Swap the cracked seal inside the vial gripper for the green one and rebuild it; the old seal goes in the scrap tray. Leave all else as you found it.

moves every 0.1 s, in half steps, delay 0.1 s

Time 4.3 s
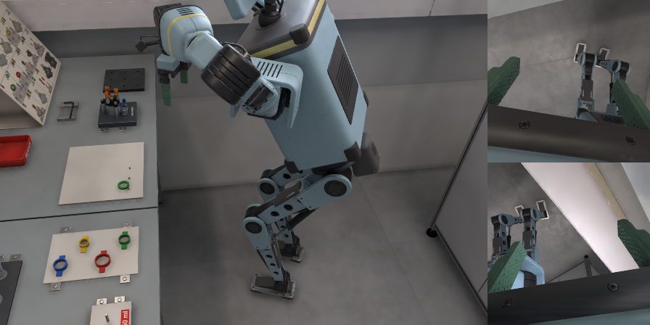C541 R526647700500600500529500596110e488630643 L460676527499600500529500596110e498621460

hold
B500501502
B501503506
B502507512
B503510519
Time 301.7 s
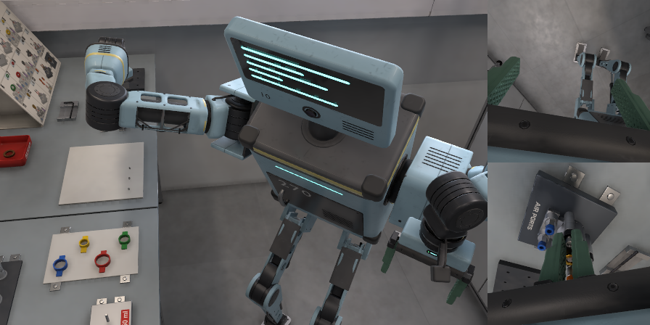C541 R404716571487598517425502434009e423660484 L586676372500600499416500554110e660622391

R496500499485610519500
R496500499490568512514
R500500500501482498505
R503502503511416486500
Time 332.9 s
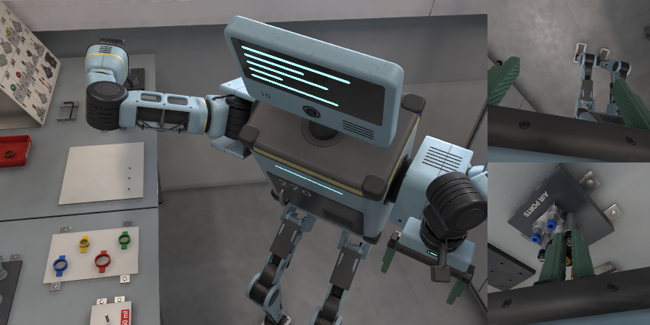C541 R404717571487598516464510407009e423660485 L586676372500600499416500554110e660621391

R497502497491600514500
R497502497493604512500
R497502497496602507500
R497502497499596504500
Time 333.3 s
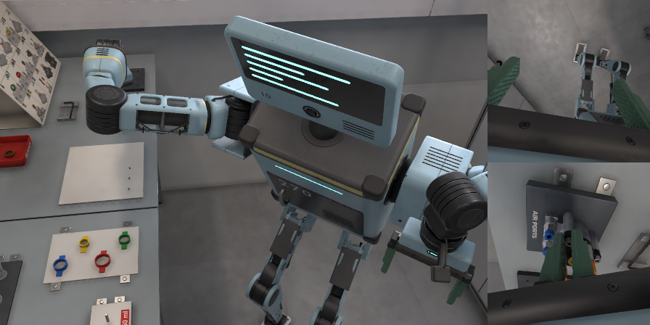C541 R403717571491598519411501453009e423662484 L586676372500600499416500554110e660621391

R498502499499562502500
R498502499500524500500
hold
hold
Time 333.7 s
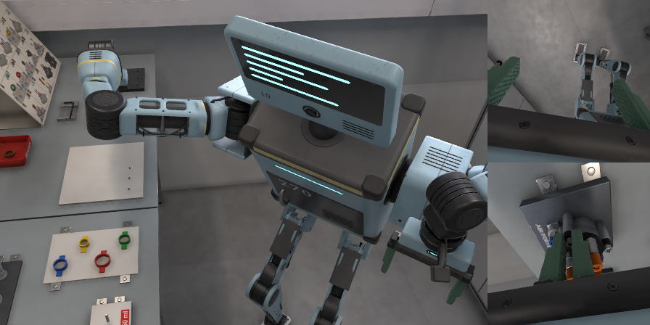C541 R403717571498598521401500489009e422665483 L586676372500600499416500554110e660621391

R500502500
R500502500500486500515
R502502501498448499505
R503500503498416499500
R500500503500402500500
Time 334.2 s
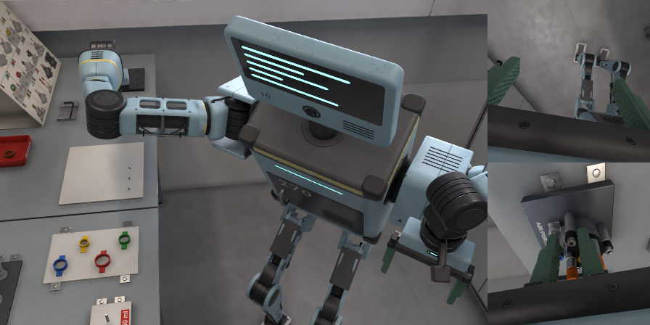C541 R403717571495598520404500473016e423664483 L586676372500600499416500554110e660621391

R503498503499402502500
R502498504500400500500
R502500504500404500486
R502500501500466500500
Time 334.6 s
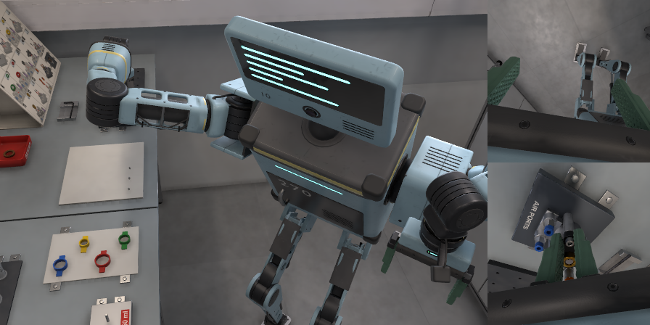C541 R404717571483598511447500415014e423658487 L586676372500600499416500554110e660621391

R500500497500548500500
R498502496500590500500
R497502497500598500500
R498502499500598500500
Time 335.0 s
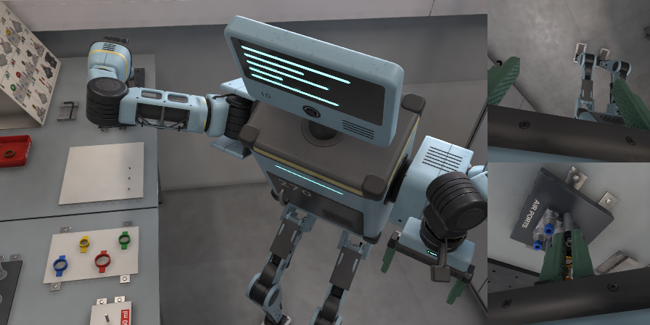C541 R404717571484598513435500424009e423659486 L586676372500600499416500554110e660621391

R497502500500600500500
R497502500500584500515
R498502499500546500504
hold
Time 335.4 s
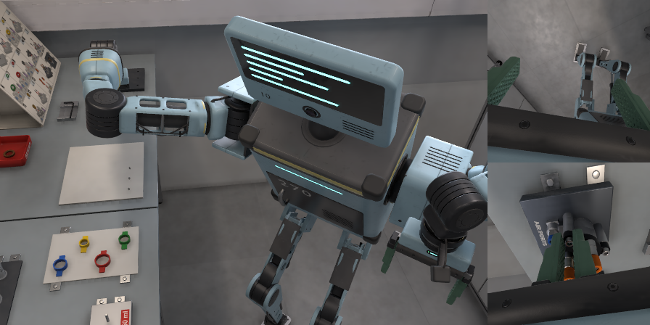C541 R403717571497598520401500484019e422664483 L586676372500600499416500554110e660621391

hold
R500500503500486500500
R502500501500448500500
R503500503500416500500
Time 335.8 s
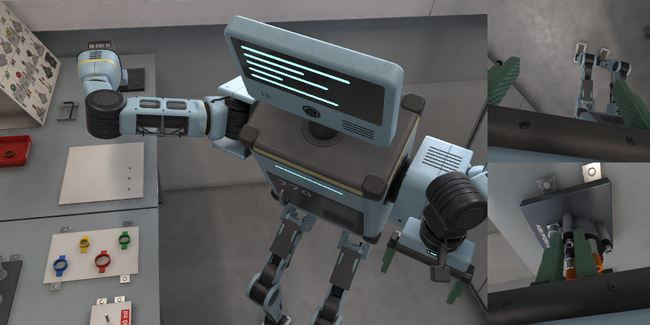C541 R403717571497598520401500486013e422665483 L586676372500600499416500554110e660621391

R503500503499406502500
R503500503500404500500
R502498504500404500500
R500498503500420500487
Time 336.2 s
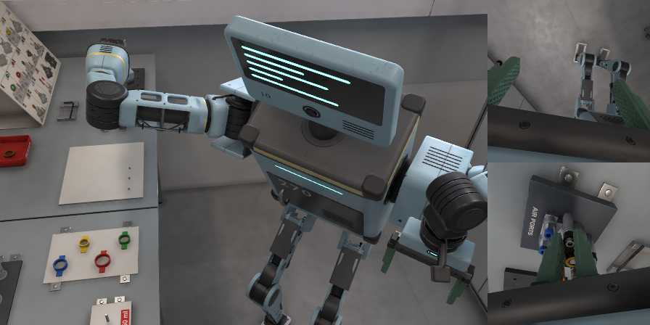C541 R404717571485598514431500428013e423659486 L586676372500600499416500554110e660621391

R500500500500456500500
hold
hold
hold
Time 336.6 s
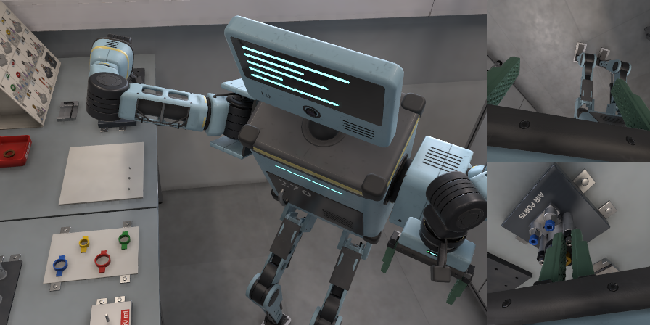C541 R404717571481598508463500407009e423656489 L586676372500600499416500554110e660621391

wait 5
R500502497500540500500
R500502497500574500500
R500502497500556500500
hold
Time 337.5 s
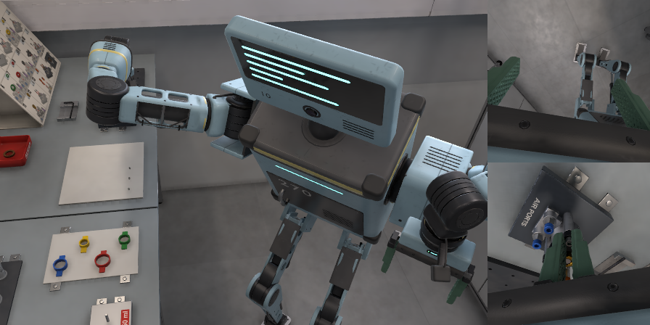C541 R404717571483598513439500421009e423658486 L586676372500600499416500554110e661621391

hold
hold
R498502499500540500500
R498504499500574500500
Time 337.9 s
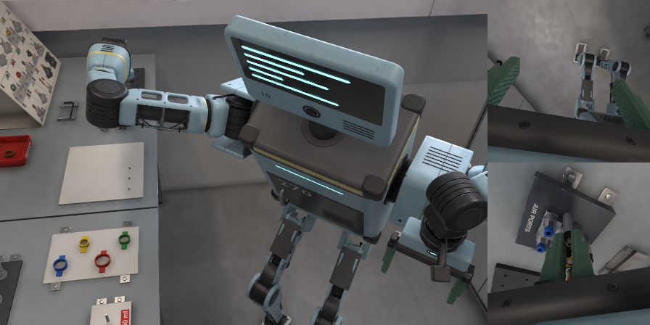C541 R404717571485598514432500426008e423659485 L586676372500600499416500554110e660621391

R498504499500556500500
hold
hold
hold
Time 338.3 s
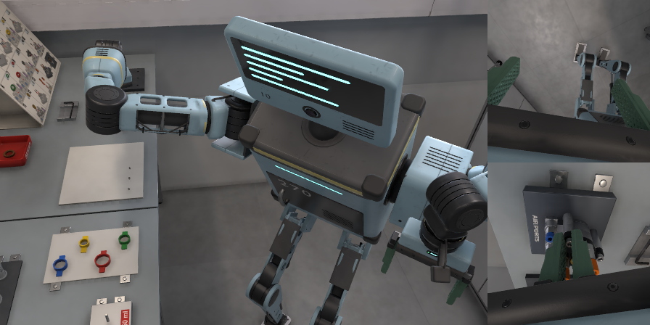C541 R403717570490598519411500455009e423661483 L586676372500600499416500554110e660621391

R499502502500500500514
R499502502500500500505
hold
hold
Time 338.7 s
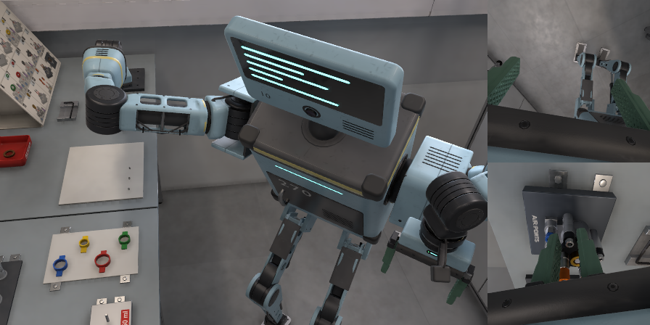C541 R403717571490598519411500455014e423661483 L586676372500600499416500554110e660621391

R501496498
R502472494
R506446489498500499500
R512430489497500497500
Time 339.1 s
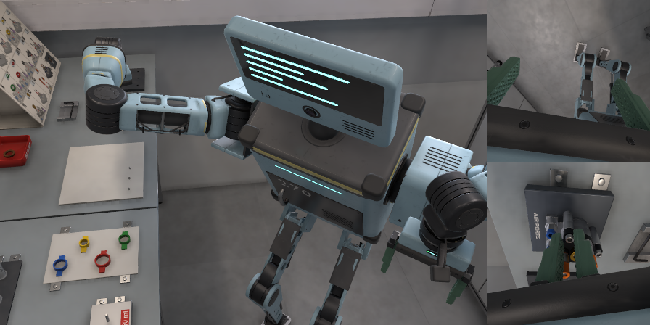C541 R404713570490598519411500455014e423661483 L586676372500600499416500554110e660621391

R518424491493500496540
R529418496485500493540
R540414499480500489540
R541418500479500488540
